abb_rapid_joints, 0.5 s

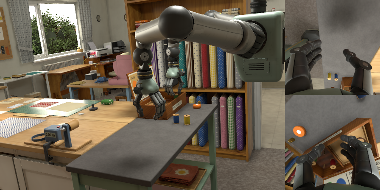R joints 109 36 -117 103 -69 12 94, 535 -188 129, 1 4 -100, 47 88 4, 43, tips 0 -31 145, 23 30 147, 0 29 147, -23 30 147. L joints 127 66 -125 121 -83 12 -41, 428 360 177, -2 0 -100, 100 -5 -2, 59, tips 0 39 145, 23 -37 147, 0 -38 147, -23 -38 147. Torso joints 801. Base. Camera -98 1359 526, 47 -85 -23, -88 -46 -10
T_ROB_R: MoveAbsJ [109.3,35.6,-117.2,102.9,-68.9,11.8,94.3], vmax, fine, tool0;
T_ROB_R: g_MoveTo 42.8;
T_ROB_R: Set_thumb [0.0,-31.0,145.3];
T_ROB_R: Set_index [23.0,29.9,146.8];
T_ROB_R: Set_middle [0.0,29.5,147.2];
T_ROB_R: Set_ring [-23.0,30.1,146.6];
T_ROB_L: MoveAbsJ [126.8,65.8,-125.1,121.2,-82.5,12.3,-41.0], vmax, fine, tool0;
T_ROB_L: g_MoveTo 59.3;
T_ROB_L: Set_thumb [0.0,39.0,145.3];
T_ROB_L: Set_index [23.0,-37.5,146.6];
T_ROB_L: Set_middle [0.0,-38.0,146.6];
T_ROB_L: Set_ring [-23.0,-38.0,146.8];
Set_torso [801.4];
Set_base [0.0,0.0,0.0];

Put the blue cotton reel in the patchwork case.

T_ROB_R: MoveAbsJ [107.4,19.1,-113.7,106.2,-65.9,10.9,91.9], vmax, fine, tool0;
T_ROB_R: g_MoveTo 42.9;
T_ROB_R: Set_thumb [0.0,-31.3,145.3];
T_ROB_R: Set_index [23.0,30.0,146.7];
T_ROB_R: Set_middle [0.0,28.8,147.1];
T_ROB_R: Set_ring [-23.0,30.2,146.6];
T_ROB_L: MoveAbsJ [126.8,65.8,-125.1,121.3,-82.5,12.2,-41.0], vmax, fine, tool0;
T_ROB_L: g_MoveTo 59.9;
T_ROB_L: Set_thumb [0.0,39.4,145.3];
T_ROB_L: Set_middle [0.0,-38.3,146.6];
T_ROB_L: Set_ring [-23.0,-38.3,146.8];
Set_base [-0.1,0.0,0.0];
